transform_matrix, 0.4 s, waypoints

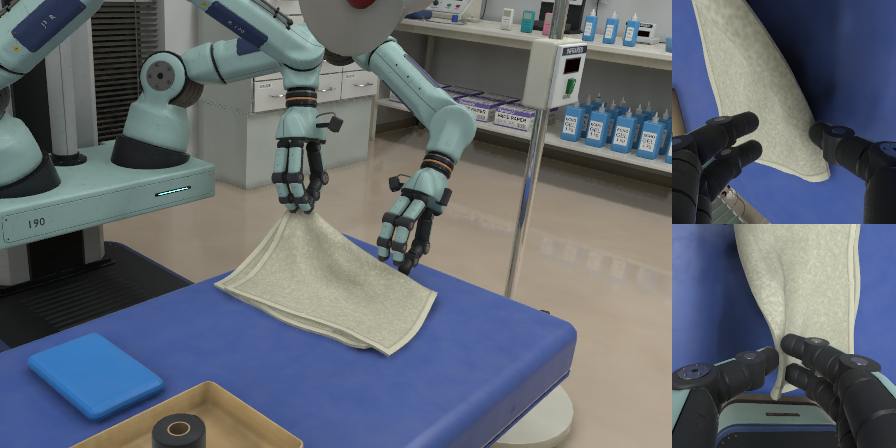R 554 161 135, 29 -20 -94, 10 -97 24, 1, tips 0 -15 175, 15 6 179, -15 11 176. L 737 232 62, 10 -62 -78, -8 78 -62, 46, tips 0 36 177, 15 -33 178, -15 -33 178. Camera 1395 -732 569, -60 71 -36, 74 66 7
right matrix: 0.952 0.099 0.289 0.554 0.163 -0.965 -0.204 0.161 0.258 0.241 -0.935 0.135; gripper: 0.001; thumb: 0.000 -0.015 0.175; index: 0.015 0.006 0.179; middle: -0.015 0.011 0.176
left matrix: -0.992 -0.083 0.096 0.737 -0.125 0.777 -0.617 0.232 -0.023 -0.624 -0.781 0.062; gripper: 0.046; thumb: 0.000 0.036 0.177; index: 0.015 -0.033 0.178; middle: -0.015 -0.033 0.178

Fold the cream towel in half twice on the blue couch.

right matrix: 0.952 0.099 0.289 0.553 0.163 -0.965 -0.205 0.165 0.259 0.242 -0.935 0.136; gripper: 0.000; thumb: 0.000 0.009 0.163; index: 0.015 -0.017 0.167; middle: -0.015 -0.006 0.169
left matrix: -0.992 -0.081 0.099 0.736 -0.126 0.753 -0.646 0.256 -0.022 -0.654 -0.757 0.063; gripper: 0.045; thumb: 0.000 0.035 0.176; index: 0.015 -0.033 0.177
